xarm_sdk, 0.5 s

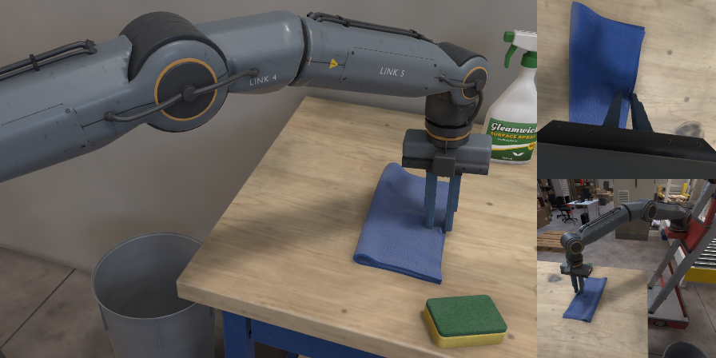R 620 613 923, 10 5 -99, 99 2 10, 20. Camera 592 -181 1512, -28 78 -56, 94 34 1
arm.set_servo_cartesian([619.6, 613.5, 922.7, 174.0, -2.6, 91.1])
arm.set_gripper_position(130)

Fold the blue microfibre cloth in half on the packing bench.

arm.set_servo_cartesian([610.3, 624.7, 960.1, 173.9, -2.9, 91.2])
